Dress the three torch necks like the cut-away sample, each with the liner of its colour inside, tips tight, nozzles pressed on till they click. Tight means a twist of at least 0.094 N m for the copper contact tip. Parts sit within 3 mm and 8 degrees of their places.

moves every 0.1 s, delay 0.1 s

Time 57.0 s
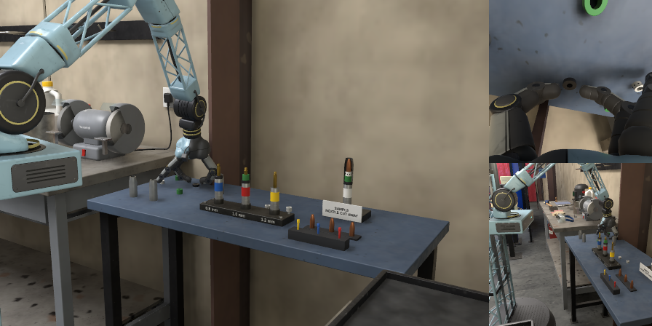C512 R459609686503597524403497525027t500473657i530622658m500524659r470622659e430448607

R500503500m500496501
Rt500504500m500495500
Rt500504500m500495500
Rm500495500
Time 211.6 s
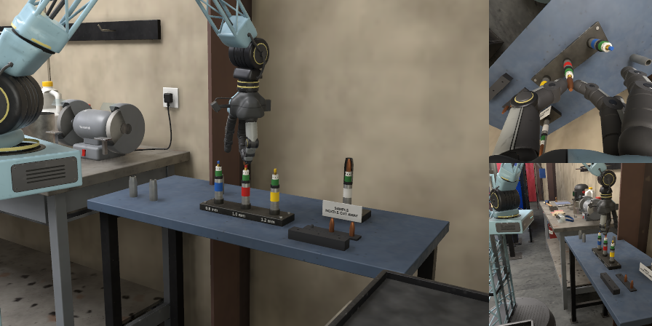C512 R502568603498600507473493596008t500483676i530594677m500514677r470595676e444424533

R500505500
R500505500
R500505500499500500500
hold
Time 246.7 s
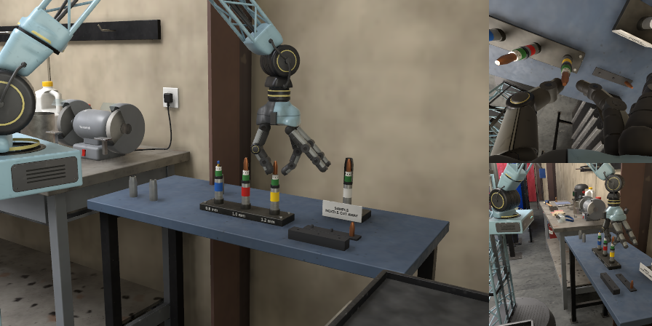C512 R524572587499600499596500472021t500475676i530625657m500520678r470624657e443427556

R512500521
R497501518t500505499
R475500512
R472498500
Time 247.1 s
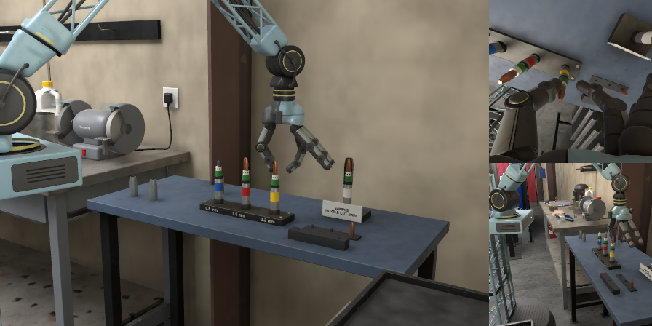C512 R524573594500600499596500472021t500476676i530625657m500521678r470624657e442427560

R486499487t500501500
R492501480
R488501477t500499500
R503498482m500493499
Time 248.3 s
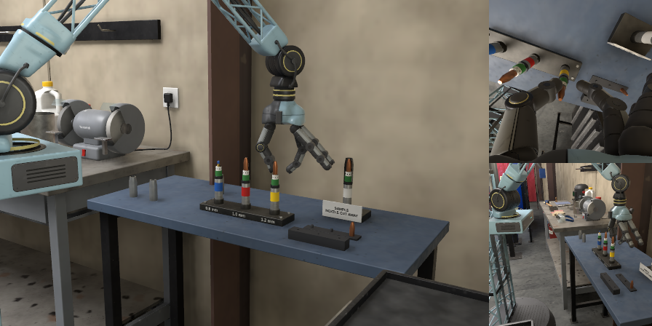C512 R524573594500600499596500472022t500476676i530625657m500521678r470624657e442427559

R486499487t500501500
R492501480
R488501478t500499500
R503499482m500493498
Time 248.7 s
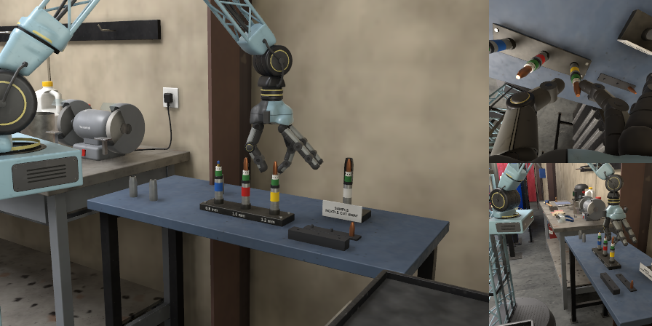C512 R516572589501600499596499472027t500477676i530625657m500527680r470624657e439424556

R525499488m500491498
R528501499m500497499
R514501512
R508499520m500501500
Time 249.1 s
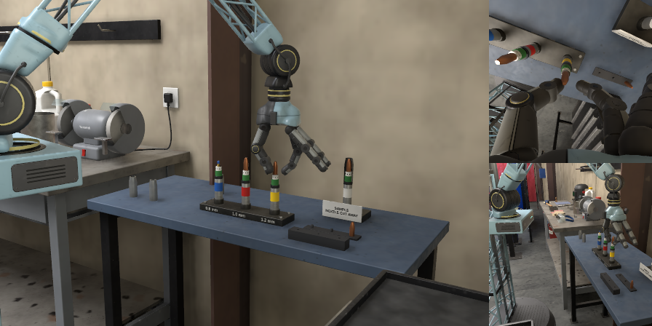C512 R523572586499600499596500472021t500475676i530625657m500520678r470624657e443427556

R512499522t500503500
R497500517
R475500511t500506499
R472499500t500503499
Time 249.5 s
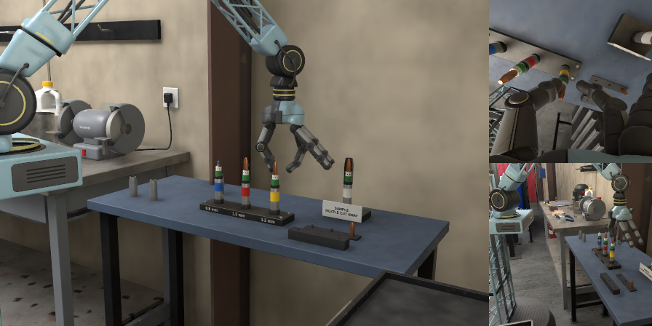C512 R522572594500600499596500472021t500477676i530625657m500521678r470624657e442427560

R486499488t500501500
R491501480
R488501477t500499500
R503499482m500493499
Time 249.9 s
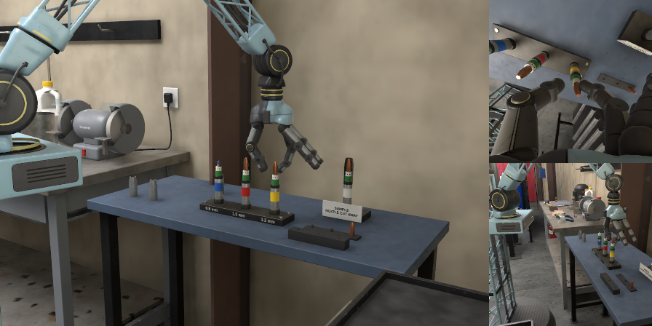C512 R517572590500600499596499472027t500477676i530625657m500528679r470624657e439424557

R525500488m500491498
R528501499m500497500
R514501512m500499500
R508499520m500501500
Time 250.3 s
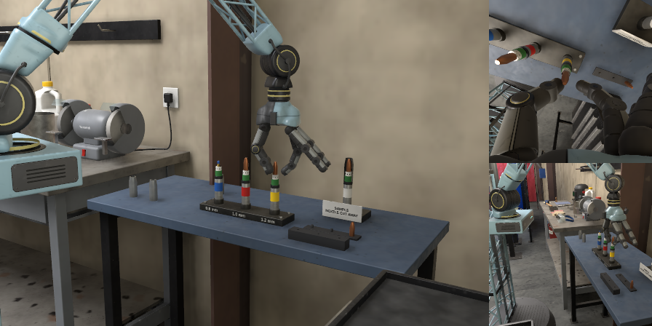C512 R524572586499600499596500472021t500475676i530625657m500520678r470624657e443427557

R512499522t500503499
R497500517
R475500511t500506499e487491501
R472498500t500502499
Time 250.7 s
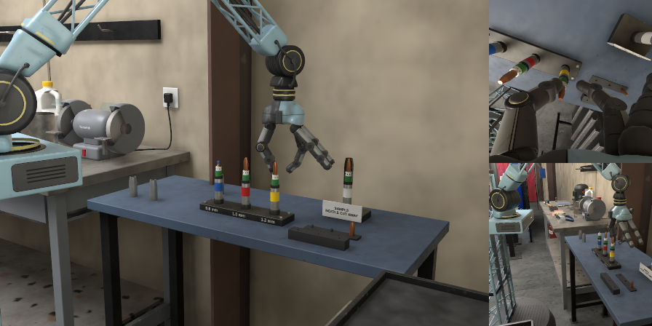C512 R524573594500600499596500472021t500476676i530625657m500521678r470624657e442427560

R486499488t500501500
R491501480t500499500
R487501480
R500499491m500492498
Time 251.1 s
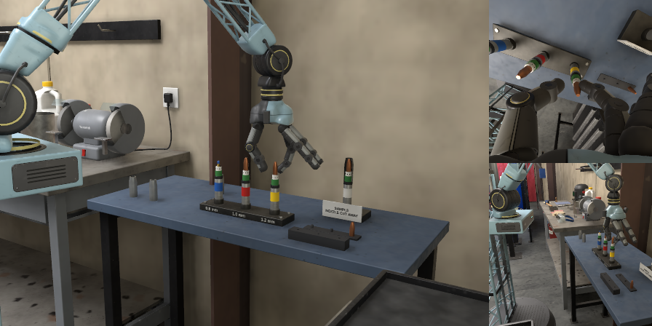C512 R517572590500600499596499472028t500477676i530625657m500528680r470624657e439424556

R519500504t500501500m500495498
R522501507t500504500m500500499
R510500504
Rt500504500
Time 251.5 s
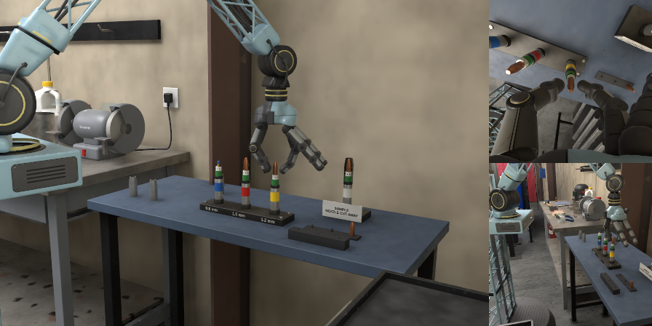C512 R522572590500600499596500472021t500479676i530625657m500524678r470624657e442427557

Rt500501499m500497499
Rt500508497i500496504m500485495r500497503
Rt500516493i500493506m500473489r500494505
Rt500522490i500493506m500468485r500493506
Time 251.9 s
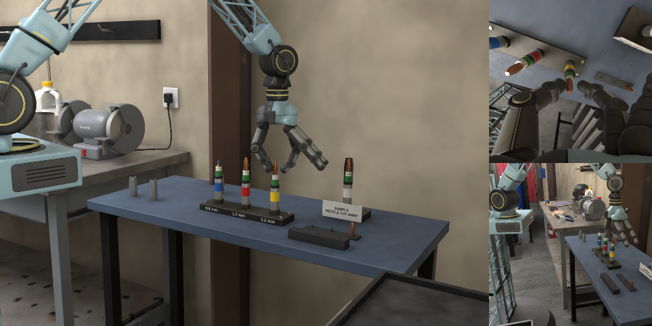C512 R521572590500600499596500472008t500483675i530621660m500514674r470622660e442427557

Ri500492506m500474487r500492506
Rt500522490i500492506m500474487r500492506
Ri500492506r500492506
Ri500492505r500492505
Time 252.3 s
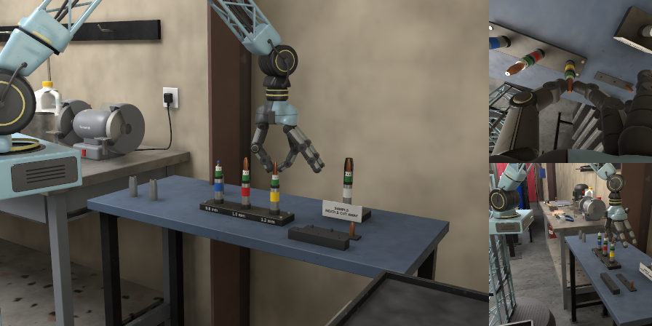C512 R521572590500600499596500472006t500483675i530613667m500513674r470613666e442427557

Ri500492505r500492505
Rr500493504
Ri500494503r500493504
hold
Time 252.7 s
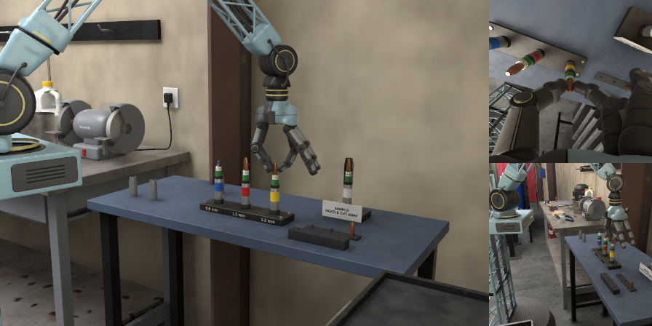C512 R521572590500600499596500472006t500483675i530604672m500513674r470604672e442427557

Ri500495502r500495502
Ri500495502
R501500499500503500500i500495502r500497501
R501500499500508500500r500496501
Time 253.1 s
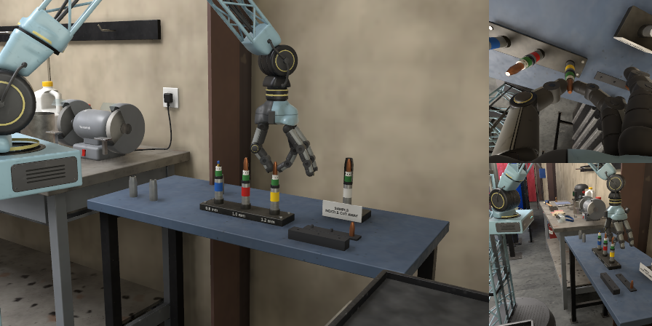C512 R521572590500600499596500471006t500483675i530597675m500513674r470597675e442427558

R501500499500516500500
R501500499500524500500
R501500499500529500500
R501500499500530500500
